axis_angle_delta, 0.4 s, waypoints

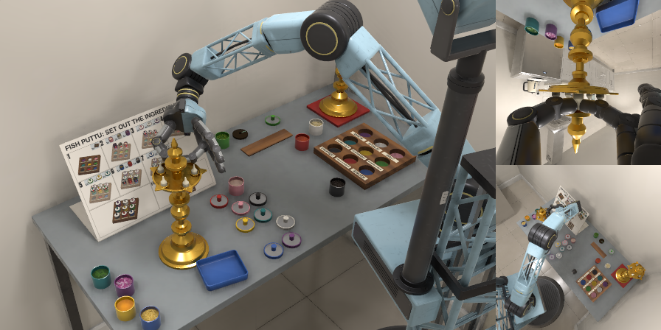R 431 617 301, -82 36 -44, -40 -92 0, 0, tips 0 -14 158, 30 109 168, 0 10 160, -30 110 167. Base. Camera -792 842 1284, 74 -25 -63, -32 -95 0

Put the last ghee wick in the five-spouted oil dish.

position: 0.0 0.0 -0.1; rotation: -0.99 0.15 -0.05 0.1; gripper: 0.0; thumb: 0.0 0.2 -0.1; index: 0.0 0.0 0.0; middle: 0.0 -0.3 -0.2; ring: 0.0 0.0 0.0
base: 0.0 0.0 0.0
